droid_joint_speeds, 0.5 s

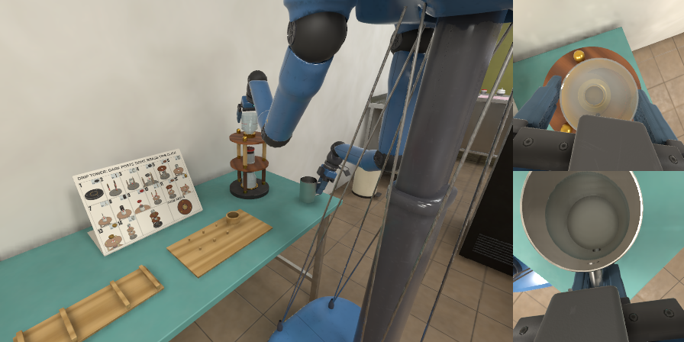R joints 24 -9 92 20 -81 -85, 384 -270 52, 18 29 -94, 85 -53 0, 15. L joints -26 35 87 -2 -87 3, 673 -63 381, 52 -22 -82, -39 -92 0, 94. Torso joints 759. Base. Camera -312 683 662, 71 -57 -41, -62 -78 1

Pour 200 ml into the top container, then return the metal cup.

[-0.06, 0.00, 0.27, -0.04, -0.16, 0.16, 1.00, 0.06, -0.11, 0.57, 0.00, -0.50, 0.00, 0.00, 0.000, 0.000, 0.000, 0.000]
